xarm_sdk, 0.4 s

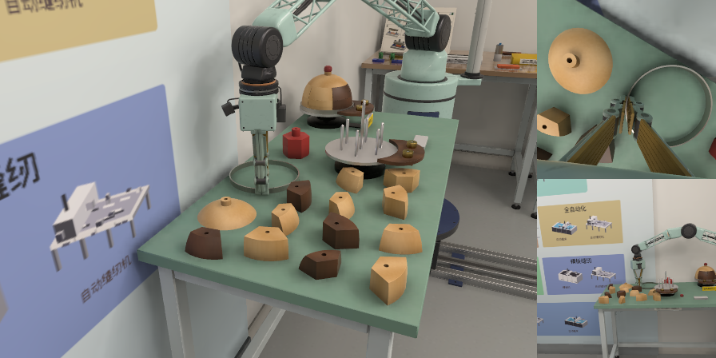R 937 -545 22, 0 0 -100, -100 -6 0, 4. Base. Camera 1923 -397 512, -90 -12 -43, -12 99 -2
arm.set_servo_cartesian([937.4, -545.0, 22.2, 179.8, 0.0, -86.6])
arm.set_gripper_position(18)
base.move(0.0, 0.0, 0.0)

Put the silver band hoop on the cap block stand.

arm.set_servo_cartesian([937.2, -541.9, 51.7, 179.8, 0.0, -86.6])
arm.set_gripper_position(0)
